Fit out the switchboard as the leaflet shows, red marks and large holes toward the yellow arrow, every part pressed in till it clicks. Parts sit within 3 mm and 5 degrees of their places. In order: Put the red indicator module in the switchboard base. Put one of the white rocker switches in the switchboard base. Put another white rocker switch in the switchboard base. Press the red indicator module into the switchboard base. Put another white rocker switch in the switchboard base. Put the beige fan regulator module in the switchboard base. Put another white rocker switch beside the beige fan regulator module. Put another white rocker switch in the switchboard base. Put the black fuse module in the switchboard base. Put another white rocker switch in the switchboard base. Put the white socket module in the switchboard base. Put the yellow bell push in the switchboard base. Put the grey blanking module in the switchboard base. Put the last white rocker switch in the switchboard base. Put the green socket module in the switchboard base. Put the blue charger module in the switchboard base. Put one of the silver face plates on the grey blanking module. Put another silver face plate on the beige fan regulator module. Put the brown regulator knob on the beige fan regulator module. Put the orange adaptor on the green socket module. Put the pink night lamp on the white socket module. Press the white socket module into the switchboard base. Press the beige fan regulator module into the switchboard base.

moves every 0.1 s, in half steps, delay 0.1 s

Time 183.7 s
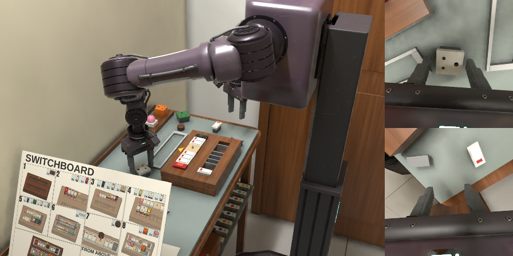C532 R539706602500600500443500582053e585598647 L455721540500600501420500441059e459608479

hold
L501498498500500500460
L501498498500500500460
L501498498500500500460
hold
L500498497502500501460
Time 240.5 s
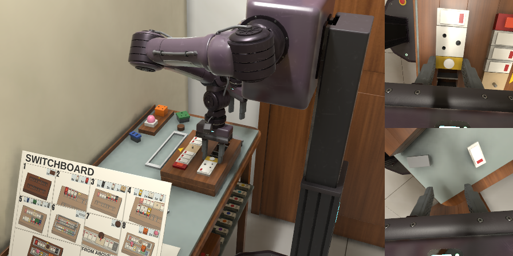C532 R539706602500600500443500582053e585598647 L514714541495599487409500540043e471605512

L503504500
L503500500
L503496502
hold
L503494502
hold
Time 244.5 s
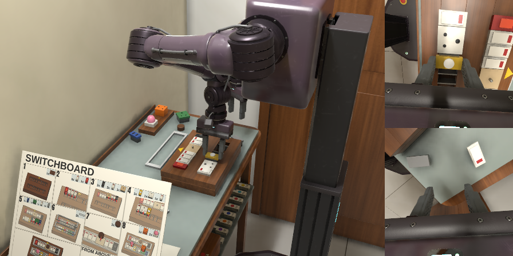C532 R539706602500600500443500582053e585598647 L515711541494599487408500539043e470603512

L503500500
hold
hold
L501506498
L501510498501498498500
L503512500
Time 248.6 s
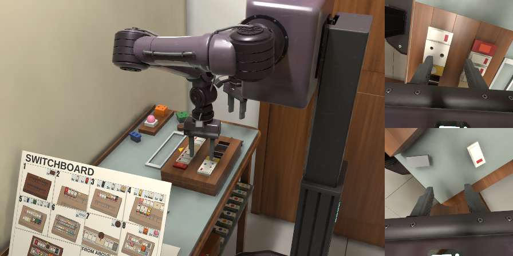C532 R539706602500600500443500582053e584598647 L502707534498600490401500516053e460598493

R503504482 L444506465503466502500
R503504482 L446508466503466502500
R501504481 L446508466504464501500e490492439
R501504481 L444508468504464501506
R502502480 L444508465504466501500
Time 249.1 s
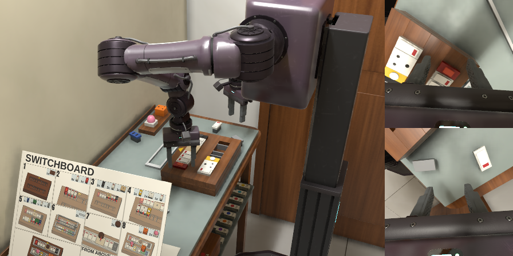C532 R539707597500600500443500582053e580600647 L486709525500600494402499482067e457597475

R504502481 L445508463504464501500
R503502482 L445506463504464501500
R503504482 L446506466504466501505
R501504481 L446506466506466502500
R501504481 L446508466503466502500
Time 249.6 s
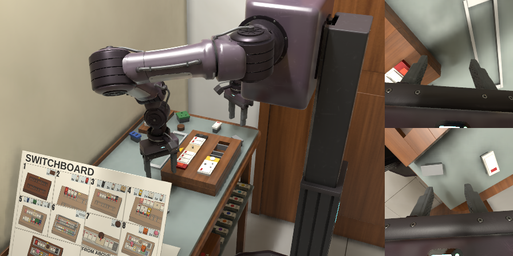C532 R540708593500600500443500582053e576602647 L470711516501600498413500451072e457596458

R502504484 L448514470503468502500
R502504484 L449520476502470501500
R503504482 L450526477502474501500e509528477
R501504481 L454530479502478501504
R500506483 L471530482500486500500
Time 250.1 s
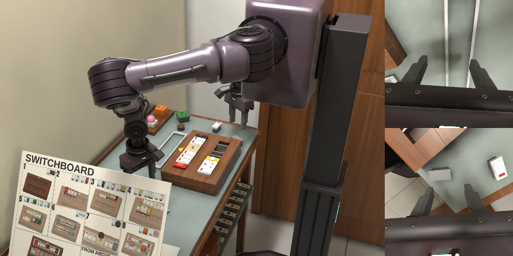C532 R540710588500600500443500582053e571605646 L456717509500600500430500428072e459601450

R502506484 L486522492500494500500
R504508488 L497512498
R505510493 L500502500500498500497
R503510492
R501508491
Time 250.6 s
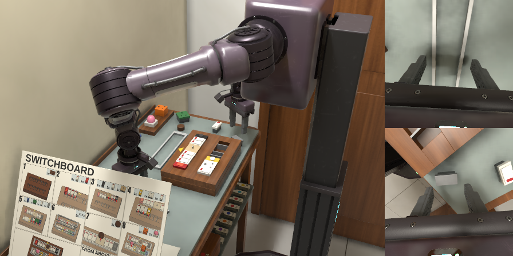C532 R540712585500600500443500582053e568607645 L453721508501600500434500425076e460603451

R501508491
R501508491
R502506494
hold
hold
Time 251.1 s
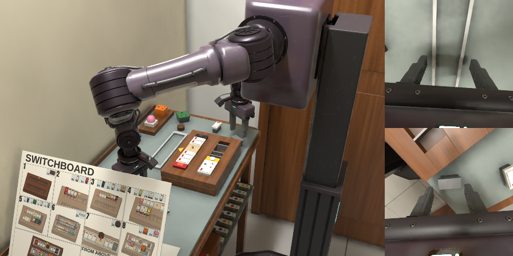C532 R540714583500600500443500582053e566609645 L452721507501600500434500425073e460603451

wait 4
L503500500
hold
L503498500
L503498500
hold
hold
R502502501
R500508503
R499510502
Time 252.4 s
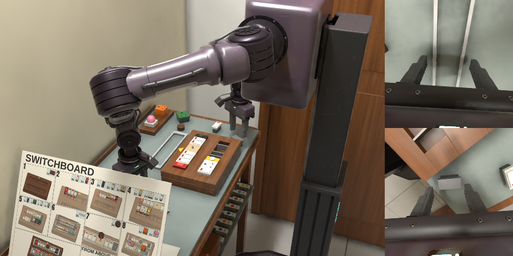C532 R540715584500600500443500582053e567609645 L453721508500600500434500425073e460603451

R499508502
hold
R503502500
hold
hold
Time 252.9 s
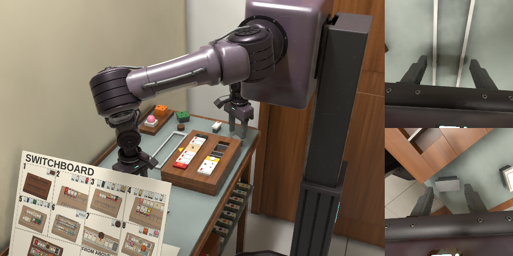C532 R539716584500600500443500582053e566609644 L453721508501600500434500425073e460603451

R501506498
R501512498e491502499
R501514498
R501514498
R503516500
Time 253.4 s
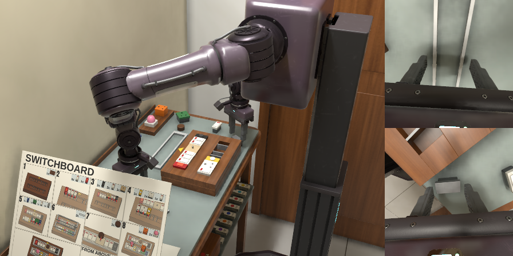C532 R539719584500600500443500582053e565610644 L453721508501600500434500425073e460603451

R503512500
R501506498500500503500
hold
hold
hold
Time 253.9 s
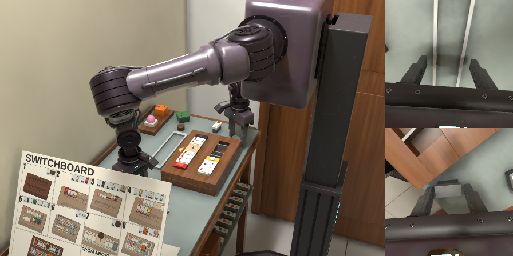C532 R539721584499600500443500582053e565611644 L453721508501600500434500425073e460603451

R502500501500500500460
R502500501500500500460
R501500498500500500460
R501498498
R501498498500500500460
R503500500500500500490
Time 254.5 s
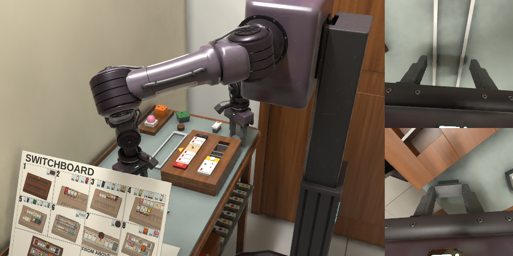C532 R539721584499600500443500582044e565611644 L453721508501600500434500425073e460603451

R503500500500500500490
R503498500500500500490
hold
R500500500
hold
hold
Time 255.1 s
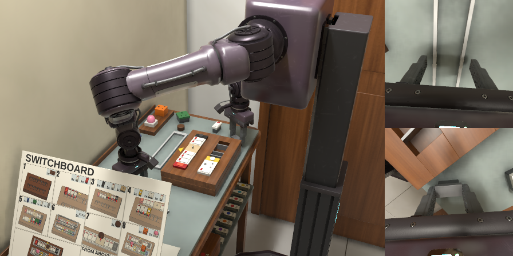C532 R539722584500600500443500582044e566611644 L453721508501600500434500425073e460603451

hold
R503472500
R503446502
R503436502e510468510
R501438498500498500500
R484448471501486498500
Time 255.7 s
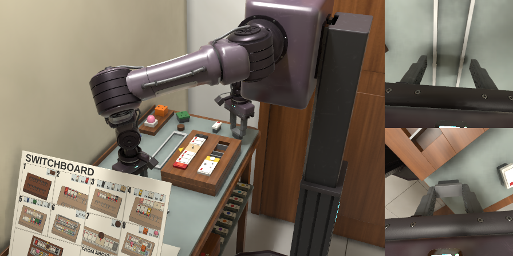C532 R540711585499600499442500582044e569605646 L453721508501600500434500425073e460603451

R464460440501472498500
R453480422501468498500
R452496416500468500500e373524444
R455502416500468500500
R456500417500466500500
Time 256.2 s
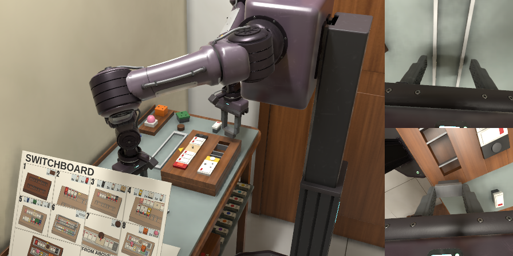C532 R529704567500600500424500564044e538610634 L453721508501600500434500425073e460603451

R456500417499468502500e405502422
R457502420499470502500e412486420
R464504437500474500500
R476506458500482500500
R492506480
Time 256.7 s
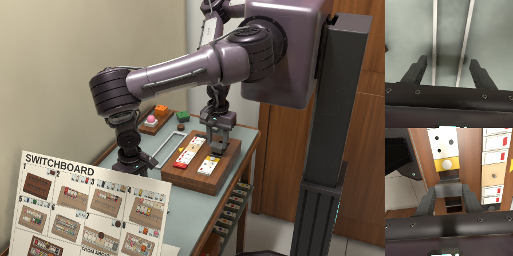C532 R517705547500600500409500541044e519611615 L453721507501600500434501425073e460603451

R501502496499498502500
hold
hold
hold
hold
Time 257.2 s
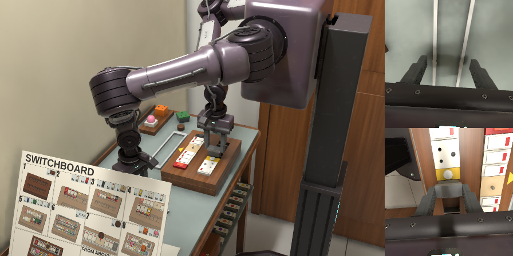C532 R517706546500600500408500539044e519611615 L453721508501600500434500425073e460603451

hold
hold
R502498504
hold
hold
